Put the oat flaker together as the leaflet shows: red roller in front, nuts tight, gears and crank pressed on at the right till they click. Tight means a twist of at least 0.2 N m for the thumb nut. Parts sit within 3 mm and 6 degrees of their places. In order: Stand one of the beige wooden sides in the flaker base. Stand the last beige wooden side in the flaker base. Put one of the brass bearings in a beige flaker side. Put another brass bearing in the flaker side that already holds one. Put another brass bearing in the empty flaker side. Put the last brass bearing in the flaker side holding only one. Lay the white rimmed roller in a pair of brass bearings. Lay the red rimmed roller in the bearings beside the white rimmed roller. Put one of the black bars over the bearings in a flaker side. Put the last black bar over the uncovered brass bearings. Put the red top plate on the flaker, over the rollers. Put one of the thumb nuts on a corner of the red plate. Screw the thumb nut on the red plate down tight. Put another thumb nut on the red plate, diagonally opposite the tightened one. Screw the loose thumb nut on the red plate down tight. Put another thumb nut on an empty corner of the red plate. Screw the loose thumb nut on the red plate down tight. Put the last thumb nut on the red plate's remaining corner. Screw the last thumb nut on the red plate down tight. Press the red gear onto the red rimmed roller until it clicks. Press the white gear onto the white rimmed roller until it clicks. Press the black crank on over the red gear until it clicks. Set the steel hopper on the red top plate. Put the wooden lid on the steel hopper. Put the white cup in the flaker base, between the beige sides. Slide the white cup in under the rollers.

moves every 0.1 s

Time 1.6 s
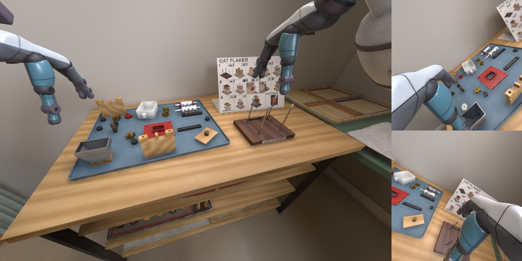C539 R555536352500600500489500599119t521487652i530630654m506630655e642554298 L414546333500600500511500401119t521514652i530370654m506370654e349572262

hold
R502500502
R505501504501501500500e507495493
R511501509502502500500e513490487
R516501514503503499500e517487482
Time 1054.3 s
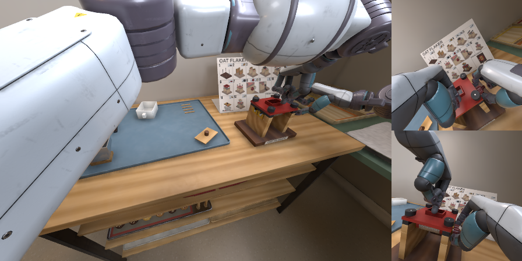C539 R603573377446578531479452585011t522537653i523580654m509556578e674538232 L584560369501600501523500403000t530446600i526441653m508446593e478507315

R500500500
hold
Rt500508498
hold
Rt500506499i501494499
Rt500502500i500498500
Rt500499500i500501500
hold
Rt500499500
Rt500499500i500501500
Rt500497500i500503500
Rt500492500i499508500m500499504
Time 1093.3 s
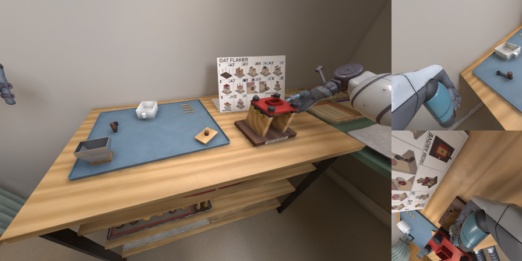C539 R601576387404503472497598518011t521536653i524579655m509556579e654558282 L346551349500600500511500401000t530445600i526442653m508446593e331535217

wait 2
Rt501506499i501495499
Rt500502500i500498500
Rt500499500i500501500
hold
Rt500499500i500501500
Rt500499500i500501500
Rt500497500i499503500
Rt501492500i499508500m500499505
Ri499508500m500500507
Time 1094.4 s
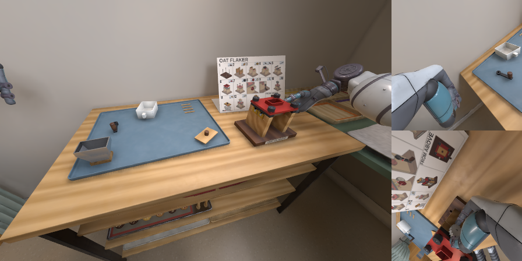C539 R601576387404502472497598518020t521530653i523586655m509555581e654558282 L346551349500600500511500401000t530445600i526442653m508446593e331535217

Rt500494500i499506500m500500507
Rm500500507
Rm500499506
Rm500499506
Rm500500503
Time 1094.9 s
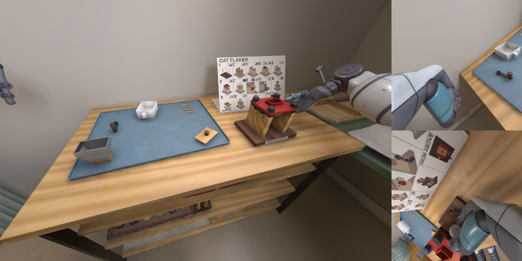C539 R601576387404502472497598518026t521526653i522590655m509554592e654558282 L346551349500600500511500401000t530445600i526442653m508446593e331535217

Rm500500502
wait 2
Li500498501
Lt499500512i498486504
Lt497511536i496463506
Lt494541551i496444501
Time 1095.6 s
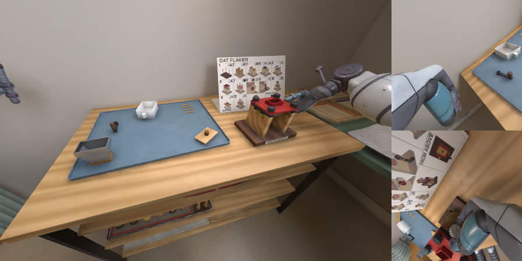C539 R601576387404502472497598518026t521526653i522590655m509554593e654558282 L346551349500600500511500401000t528449624i523417658m508446593e331535217

Lt493563540i497447497
Lt495554518i499464494
Lt498533500i500483496
Lt499512497
hold
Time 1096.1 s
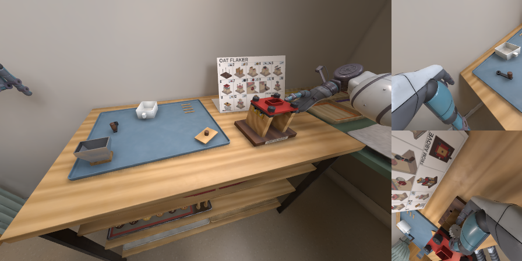C539 R601576387404502472497598518026t521526653i522590655m509554593e654558282 L346551349500600500511500401084t522512652i521370653m508446593e331535217

R502500501 Lt500499500i500502500
R508498503 L502501501500500499500t500496501i500502501
R515496505 L505503502501499498500t500490502i500508502m500500498
R519494506501500499500 L508507503501498496500t500496501i500505502m500499500
R517491506502499497500 L510509503501498495500t500498500i500506501
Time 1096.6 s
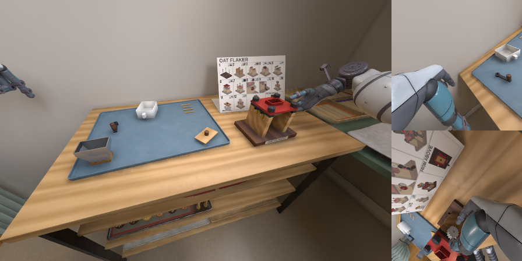C539 R608574389404504472498598518026t521526653i522590655m509554593e653557284 L349553350504600501513501401074t522506654i522377655m508445592e331535216

R509484505505499494500 L512510504502498493500t500499500m500500501
R503478503508498490500 L514510505502497492500t500497501i500503501m500500499
R501472501510498488500 L514511506502497492500t500499500i500500499m500501500
R500468501510498488500 L515510507503497492500t500497500i500503500
R500468502509498488500 L516511507503497492500t500494499i500506499m500500501
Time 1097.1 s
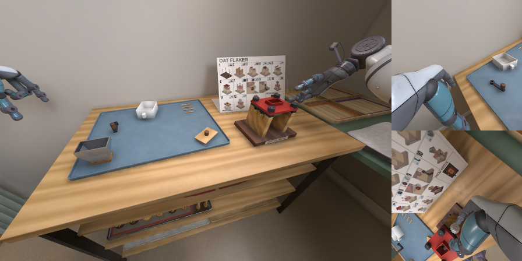C539 R610561391408525471515593533026t521526653i522590655m509554593e653551285 L357559353517598506519502402069t522503654i522382655m508446593e331537216

R499469502509498488500e501481501 L517512507502497492500t500491500i500504500
R498472502510497488500 L517513507502497492500t500491500i500504500
R497475500510497488500 L516513506502497491500t500496500i500505500
R491478500509498488500 L516512506503497491500t500497500i500508500
R482479499509498488500 L516512507503497492500t500496500i500510500
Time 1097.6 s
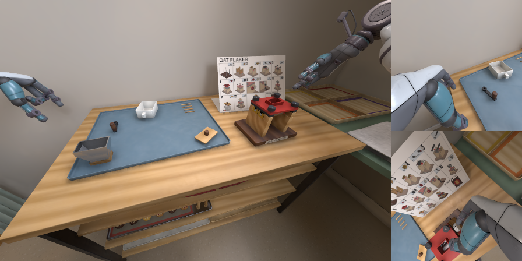C539 R608548391417550474533581549026t521526653i522590655m509554593e654542285 L367564357531594511524503403055t522494654i522392655m508446593e331539216

R469480497510498488500 L516513507503497492500t500493500i500504500
R458480495510498489500 L515512507502497492500t500490500i500504500
R449481494509498489500e496490505 L515512506502497492500t500491500i500504500e500500499
R445483495509498488500 L516512506503497492500t500492500i500506500
R444485496509497488500 L517513505503497491500t500498500
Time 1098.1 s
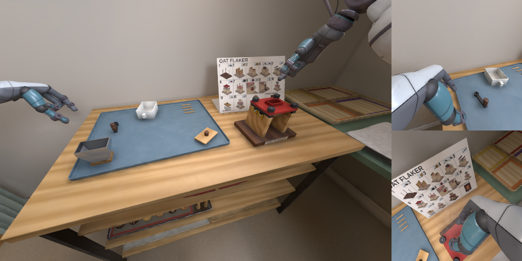C539 R584541389432571481546562564026t521526653i522590655m509554593e652539287 L376572361544588517530503405038t522481654i522400655m508446593e331540216

R445488496509497489500e487491517 L517514505502496491500t500498500i500505500
R448490497509498490500 L516512506502496492500t500497500i500505500e500502500
R452494496508499491500e485491517 L516512505502497492500i500505500
R454493495506498493500 L516509506503497492500t500496500i500505500
R455498495504499494500 L516514506502497492500t500499499i500502499
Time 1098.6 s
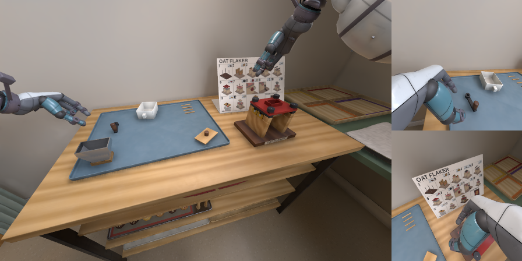C539 R558537387445583490553544573026t521526653i522590655m509554593e644534297 L385578365555580523536502407031t522478654i522407655m508446593e331542217

R454496497504499495500 L517512507503497492500t500495499i500506499m500500498
R453496497504499495500e479490520 L517511506503497492500t500498500i500501500m500500499
R454495495504499495500 L514510505502497493500t500498500i500503500
R455495494504499495500 L511508504502498494500t500501500i500499500m500500501
R455497495504499495500 L508506503501499496500e500498502
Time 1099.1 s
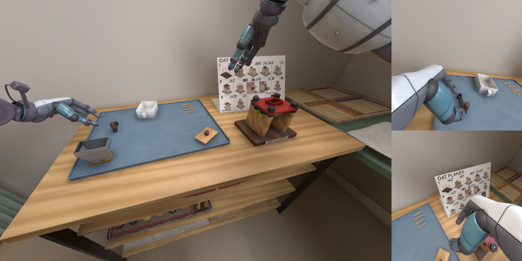C539 R535534385453588496555533576026t521526653i522590655m509554593e632529307 L392582367563572528540500408028t522475653i522409654m508446592e331544218

R455499496504498495500 L505505502501499497500
R454498497505498495500 L502502502
R453498498505499495500e467487521
R452497497504499495500
R452497495504499495500e466476515
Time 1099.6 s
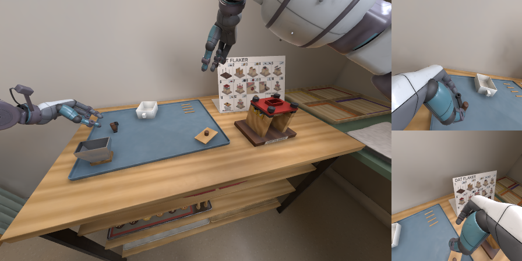C539 R510534383462592501556522580026t521526653i522590655m509554593e615523318 L393583368565571529541500409029t522476653i522409654m508446593e331544219

R452498496505499495500e465470512
R452497497505499495500
R451497497504499495500
R451498497504499495500e457475510
R451498498505499495500e458468505
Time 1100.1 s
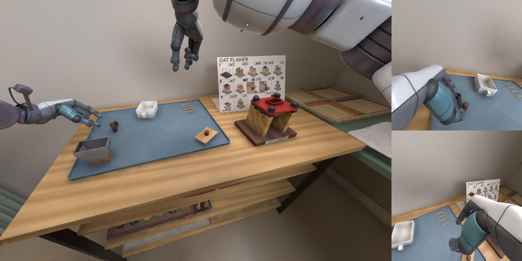C539 R485532382471595508556510582026t521526653i522590655m509554593e594510324 L393583368565571529541500409029t522476653i522409654m508446593e331544218

R453497497505499495500
R458498496504499495500
R466500497504499496500e466490505
R475501499
R484500500502500499500
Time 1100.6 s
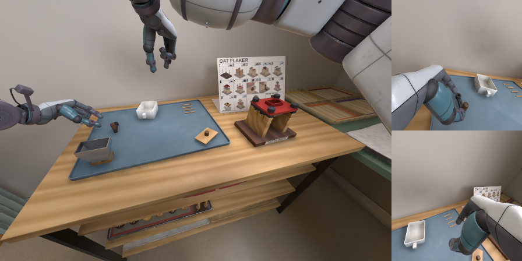C539 R467532381478597514555501583026t521526653i522590655m509554593e575503327 L393583368565571529541500409029t522476653i522409654m508446593e331544219

R493501500
hold
hold
hold
R500500500
L501501500
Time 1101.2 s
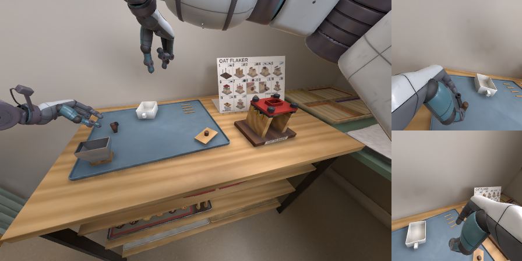C539 R465532381478596515555500583026t521526653i522590655m509554593e573503328 L393583368565571529541500409029t522476653i522409654m508446593e331544219

L502503501
L504505502
L505507503t500499500
L506509504t500497500i500502500m500500499
L507510504t500499500i499500500m500500501
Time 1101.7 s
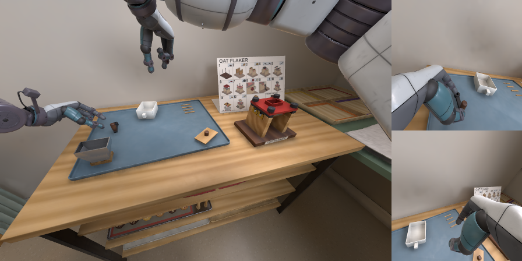C539 R465532381478596515555500583026t521526653i522590655m509554593e573503328 L395586369565571529541500409028t522475653i522409654m508446593e331544221

L508510504t500499500i500501500m500500501
L508509504t500495500i500504500m500500498
L508509503t499499500i500502500m500499500
L508509503t500498500i500502500m500500499
L507509502t500501500m500500501
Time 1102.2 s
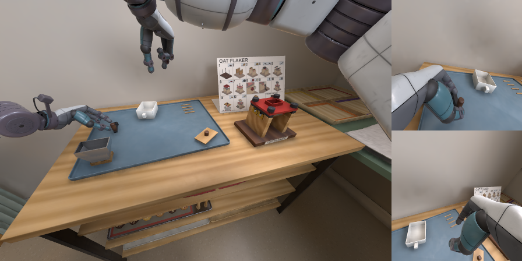C539 R465532381478596515555500583026t521526653i522590655m509554593e573503328 L400591371565571529541500409024t521472653i522411654m508445592e332546224

L505508502t500498500i500501500
L503505502t500495499i500505499m500500498
L502503501t500501500i500499500m500500501
L502501500t500498500i500502500m500500501
L501500500t500502501i500498501
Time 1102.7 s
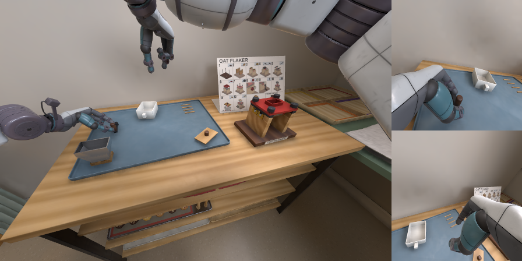C539 R465532381478596514555500583026t521526653i522590655m509554593e573503328 L401594372565571529541500409021t521471653i522412654m509446592e332546226

Lt500499500i500501500
Lt500501500i500500501
Lt500501500
hold
Li500500499
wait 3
Lt500499500
hold
Lt500495500i500503500m500500499
Lt500499500i499500500m500500501
hold
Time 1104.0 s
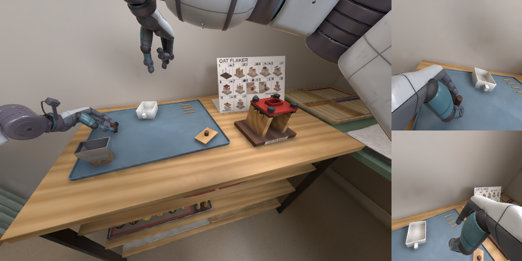C539 R465532381478596514555500583026t521526653i522590655m509554593e573503328 L401594372565571529541500409019t522468653i522413654m509446593e332546226

Lt500495499i500504499m500500499
Lt500499500i500500501m500499500
Lt500499500i500503500
Li500498500m500500501
Lt500496499i500505499m500500499
Lt500500501i500501500m500501500
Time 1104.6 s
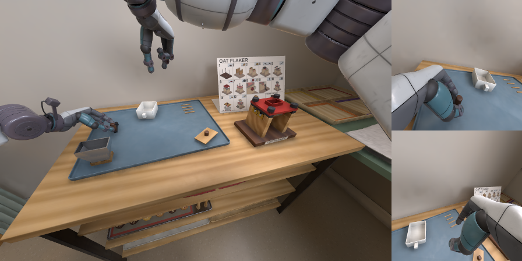C539 R465532381478596514555500583026t521526653i522590655m509554593e573503328 L401594372565571529541500409014t522465653i523416654m509445592e332546226

Lt500499500i500500501
Lt500495499i500504499m500500498
Lt500501500i500501500m500500501
Lt500500501i500501500m500500501
L501499500t500502501i500498501
Lt500496499i500503499m500500499
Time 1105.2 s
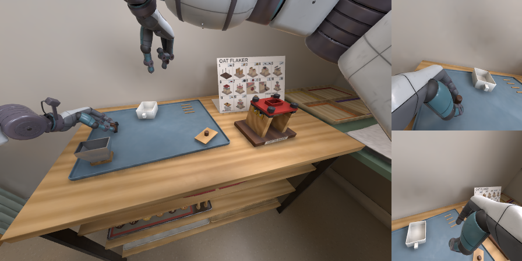C539 R465532381478596514555500583026t521526653i522590655m509554593e573503328 L402593372565571529541500409014t521465653i523416655m509446593e332546226

Lt500499500i500501500m500499500
Lt500499500
Lt500496499i500503499m500500499
Lt500499500i500500501m500500501
Lt500497500i500503500
Lt500498501i500502501m500500501
Lt500497500i501506500
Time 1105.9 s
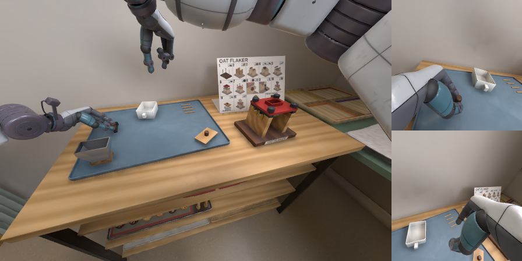C539 R465532381478596514555500583026t521526653i522590655m509554593e573503328 L402593372565571529541500409007t522460653i523421655m509446593e332546226

Lt500496500
Lt500495500
Lt500495499i500505499m500500499
Lt500491497i501510497m500501496
Lt501487495i502515495
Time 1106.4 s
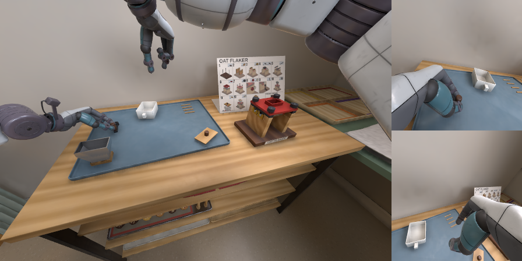C539 R465532381478596514555500583026t521526653i522590655m509554593e573503328 L402593372565571529541500409003t521458653i523423655m509446591e332546226

Lm500500496
Lt502486496i503515496m500500496
Lt502485496i502514496m500500496
Lm500500496
hold
